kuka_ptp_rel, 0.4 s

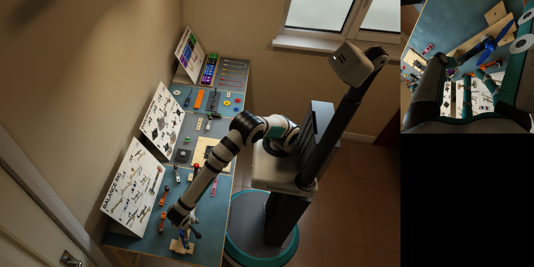R joints -52 46 88 -14 63 60, 433 385 176, 0 -34 -94, 100 -1 0, 33, tips 0 -24 147, 113 -36 129, 14 20 147, -14 20 147, -112 -36 130. Torso joints 780. Base. Camera 279 887 1378, 12 -64 -76, -98 -19 1

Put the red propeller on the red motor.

PTP_REL {A1 3.99, A2 -9.39, A3 12.54, A4 -1.91, A5 -3.77, A6 -2.59}
